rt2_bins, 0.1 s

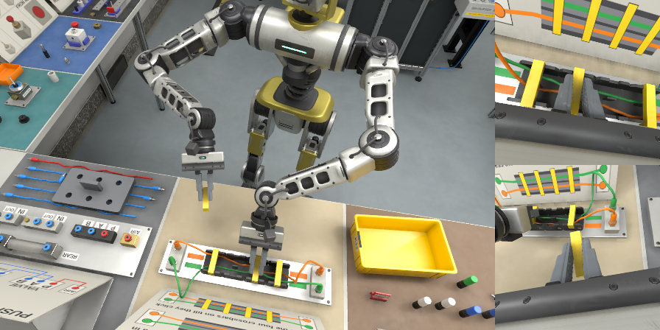R 545 -71 149, 67 37 -65, 48 -88 0, 15. L 638 127 53, 68 18 -71, 25 -97 0, 15. Base. Camera 879 194 877, -54 -23 -81, -42 91 2

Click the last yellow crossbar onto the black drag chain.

0 128 128 128 128 128 128 255 128 129 125 126 130 128 255 128 128 128
